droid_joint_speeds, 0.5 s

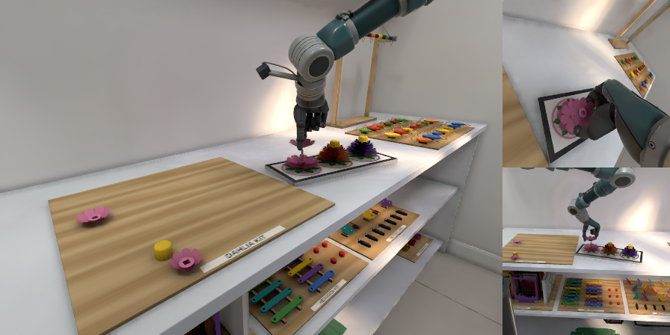R joints 18 81 -58 111 27 -73 124, 370 -455 89, 2 2 -100, 29 -96 -2, 36, tips 15 10 125, 15 78 126, 6 44 68, -10 41 61, -21 40 55. Torso joints 810. Base. Camera 100 158 261, 54 -77 -35, -82 -57 -2

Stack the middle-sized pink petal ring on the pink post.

[-0.01, 0.01, 0.00, -0.02, 0.01, 0.02, 0.00, 0.78, 0.000, 0.000, 0.000, 0.000, 0.000, 0.000, 0.000, 0.000, 0.000, 0.000, 0.000, 0.000, 0.000, 0.000, 0.000, 0.000, 0.000, 0.000, 0.000]
